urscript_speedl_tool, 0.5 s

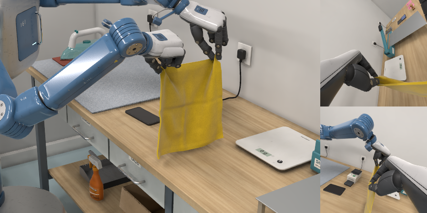R 13 531 1580, 4 84 54, 77 -37 51, 0, tips 20 55 177, 23 77 179, 9 64 89, -14 61 79, -31 59 72. L 202 529 1709, 34 91 23, -88 21 43, 0, tips 22 -51 177, 24 -73 178, 9 -64 89, -14 -61 80, -31 -59 72. Camera 861, 1 39 92, 100 -2 0

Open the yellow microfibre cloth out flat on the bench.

speedl(in_tool([0.000, 0.000, 0.000, 0.00, 0.00, 0.00]), a=5) # right
rq_move(255) # right
set_thumb([0.000, 0.000, 0.000]) # right
set_index([0.000, 0.000, 0.000]) # right
set_middle([0.000, 0.000, 0.000]) # right
set_ring([0.000, 0.000, 0.000]) # right
set_little([0.000, 0.000, 0.000]) # right
speedl(in_tool([0.000, 0.000, 0.000, 0.00, 0.00, 0.00]), a=5) # left
rq_move(255) # left
set_thumb([0.000, 0.000, 0.000]) # left
set_index([0.000, 0.000, 0.000]) # left
set_middle([0.000, 0.000, 0.000]) # left
set_ring([0.000, 0.000, 0.000]) # left
set_little([0.000, 0.000, 0.000]) # left
